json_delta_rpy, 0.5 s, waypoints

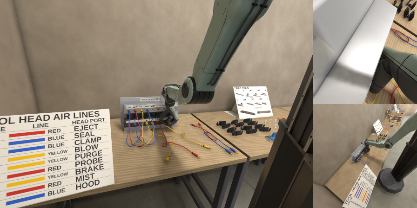R 428 -428 42, 45 23 -86, -67 -54 -50, 0, tips 22 43 128, 25 69 130, 8 54 76, -13 51 68. Base. Camera 103 386 491, 41 -85 -32, -89 -45 6

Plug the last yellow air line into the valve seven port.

{"arm": {"position": {"x": 7.1, "y": -5.5, "z": 0.8}, "rotation": {"roll": -0.5, "pitch": -0.7, "yaw": 1.4}, "thumb": {"thumb_x": 4.0, "thumb_y": 19.0, "thumb_z": -10.0}, "index": {"index_x": 3.8, "index_y": -19.3, "index_z": -11.0}, "middle": {"middle_x": 0.0, "middle_y": -0.7, "middle_z": 0.5}, "ring": {"ring_x": 0.1, "ring_y": -0.8, "ring_z": 0.5}}, "base": {"forward": -0.1, "left": 0.0, "turn_left": 0.0}}
